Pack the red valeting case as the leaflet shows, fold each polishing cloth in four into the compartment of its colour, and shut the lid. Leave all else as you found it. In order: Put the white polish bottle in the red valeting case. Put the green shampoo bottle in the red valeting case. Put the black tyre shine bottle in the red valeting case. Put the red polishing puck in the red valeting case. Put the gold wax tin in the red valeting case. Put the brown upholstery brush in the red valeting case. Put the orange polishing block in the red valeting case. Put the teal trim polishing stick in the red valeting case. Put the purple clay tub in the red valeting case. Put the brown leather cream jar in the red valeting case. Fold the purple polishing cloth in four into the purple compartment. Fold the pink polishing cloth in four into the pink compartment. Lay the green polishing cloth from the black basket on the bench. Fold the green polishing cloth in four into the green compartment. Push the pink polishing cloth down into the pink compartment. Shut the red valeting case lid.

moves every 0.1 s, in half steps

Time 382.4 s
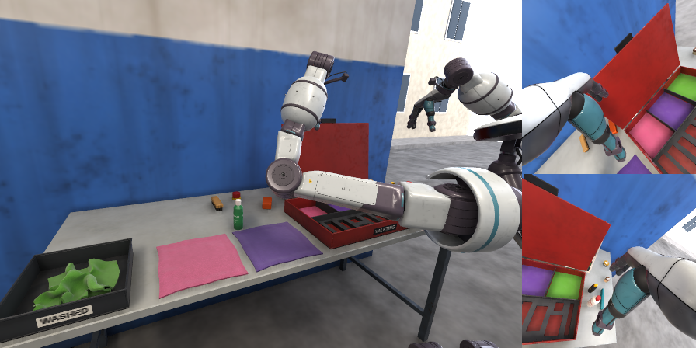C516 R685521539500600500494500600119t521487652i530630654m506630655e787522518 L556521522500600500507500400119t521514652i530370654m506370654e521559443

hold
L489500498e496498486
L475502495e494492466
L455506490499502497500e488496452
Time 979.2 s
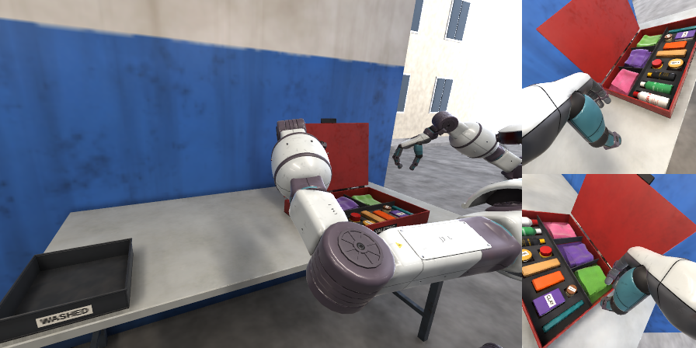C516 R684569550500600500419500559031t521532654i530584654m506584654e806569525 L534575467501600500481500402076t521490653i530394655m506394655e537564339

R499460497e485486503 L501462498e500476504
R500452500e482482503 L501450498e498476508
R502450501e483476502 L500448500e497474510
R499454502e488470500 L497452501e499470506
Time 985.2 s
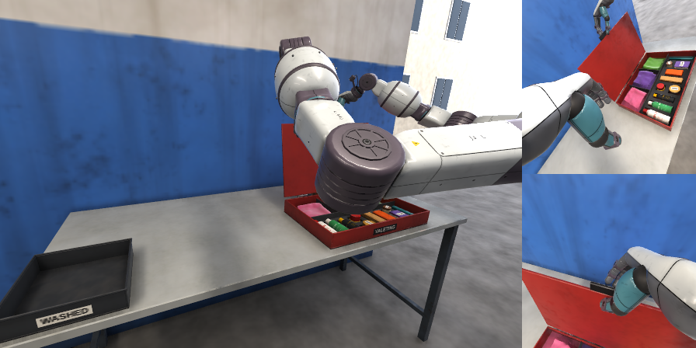C516 R592518589458589483459498591036t521529654i530586654m506587654e717521524 L534521467501600500481500402076t521490653i530394655m506394655e538524347

hold
hold
hold
R500500500
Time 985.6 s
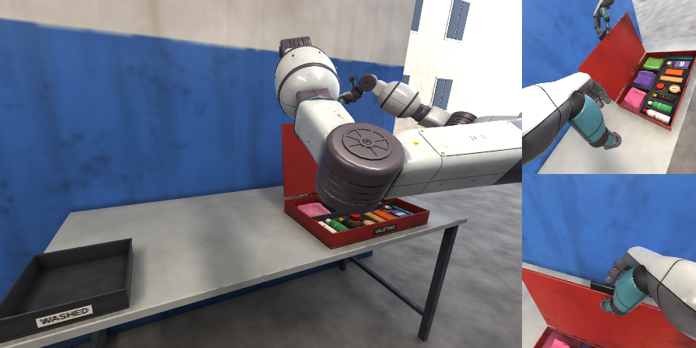C516 R593519589458589483459498591036t521529654i530586654m506587654e717521524 L534521467501600500481500402076t521490653i530394655m506394655e538524346

hold
hold
hold
R499500502t500503500m500499500
R499502502t500506500i500497500m500496500
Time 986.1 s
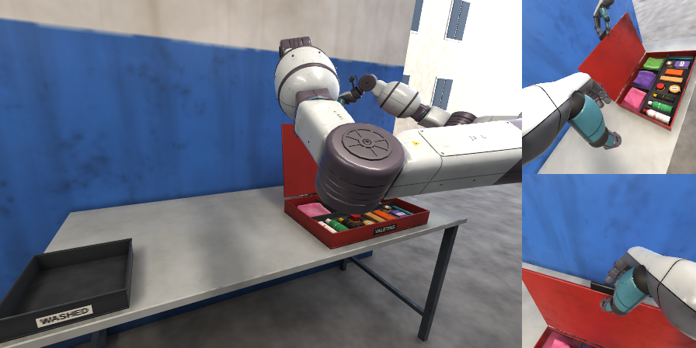C516 R592519589458589483459498591035t521531654i530586654m506586654e717521523 L534521467501600500481500402076t521490653i530394655m506394655e538524346

R499502502t500507500i500496500m500495500
Rt500506499i500496500m500495500
Rt500505500i500496500m500495500
Rt500505500i500496500m500495500
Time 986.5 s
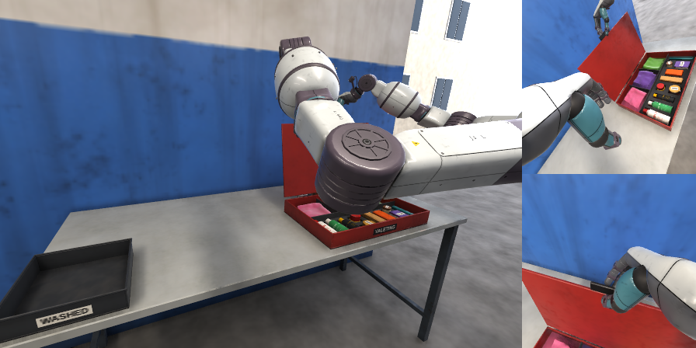C516 R592519589458589483459498591022t521538653i530581654m506580654e717521523 L534521467501600500481500402076t521490653i530394655m506394655e538524346

Ri500496500m500495500
Rt500505500i500496500m500495500
Rt500505500i500496500m500495500
Rt500505500i500496500m500495500
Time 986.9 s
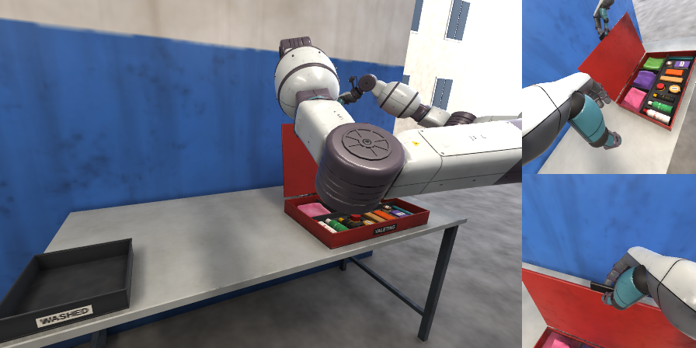C516 R592519589458589483459498591011t521544654i530576654m506574655e717521523 L534521467501600500481500402076t521490653i530394655m506394655e538524346

Rt500505500i500495500m500495500
Rt500505500i500495500m500495500
Rt500505500i500495500m500499500
Rt500503499i500499499m500499499
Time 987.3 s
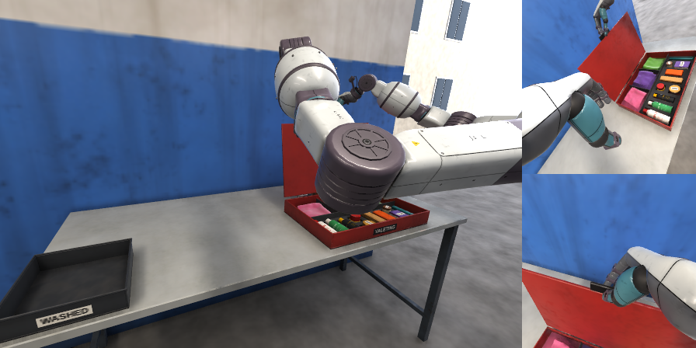C516 R592519589458589483459498591005t521547654i530573655m506571655e717521523 L534521467501600500481500402076t521490653i530394655m506394655e538524346

Rt500506497i500497498m500498498
Rt501509496i500495498m500496498
Ri500494498
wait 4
R502498501
hold
hold
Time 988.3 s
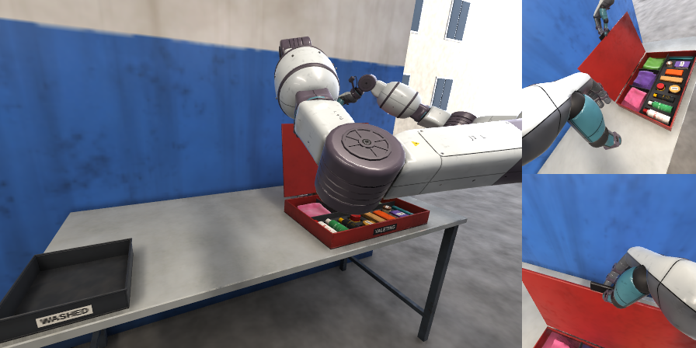C516 R592519589458589483459498591004t522547653i530572654m505571654e717521523 L534521467501600500481500402076t521490653i530394655m506394655e538524346

R503496495502500501500
R507496488503500502500
R511494481505500503500
R513492473505500503500
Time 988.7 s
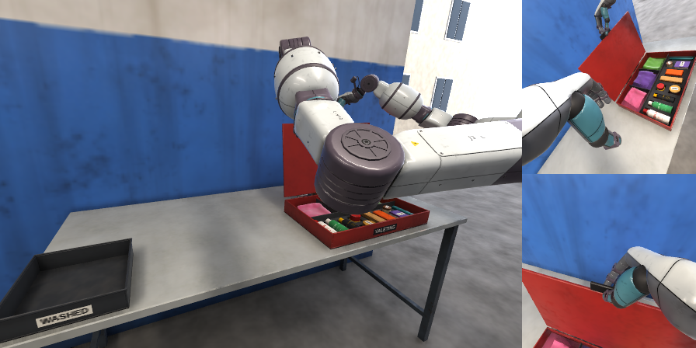C516 R593519587457589486459495591004t522547653i530572654m505571654e719523524 L534521467501600500481500402076t521490653i530394655m506394655e538524346

R518492464508500502500e539518509
R521492455511498504500e548522509
R527492444512498507500
R530494436512500507500
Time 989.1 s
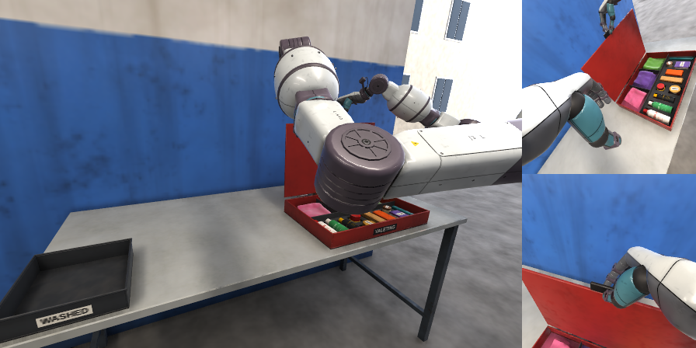C516 R598517577454588493460486590004t522547653i530572654m505571655e729529526 L534521467501600500481500402076t521490653i530394655m506394655e538524346

R531496435515500506500
R531498435515498506500
R531502435514498508500
R532504433514500508500e549530498
